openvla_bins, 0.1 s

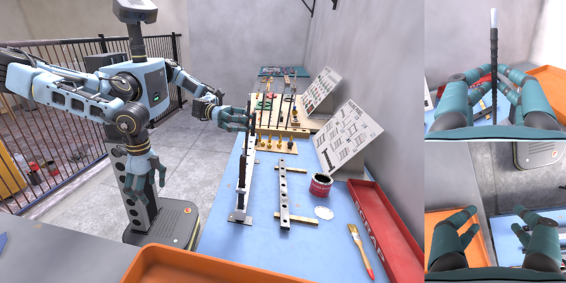R -183 139 592, 3 88 48, 38 -45 81, 59, tips 19 -38 131, 19 37 131, -19 37 131, -19 -37 131. L 109 -60 662, 71 32 -63, -71 35 -61, 7, tips 19 10 131, 19 -14 131, -19 -13 131, -19 10 131. Base. Camera 618, -3 -88 -47

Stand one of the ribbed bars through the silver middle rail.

128 128 128 128 128 128 135 128 128 128 128 128 128 128 128 128 128 128 128 128 132 129 128 128 128 0 128 128 128 128 128 128 128 128 128 128 129 129 128 128 128
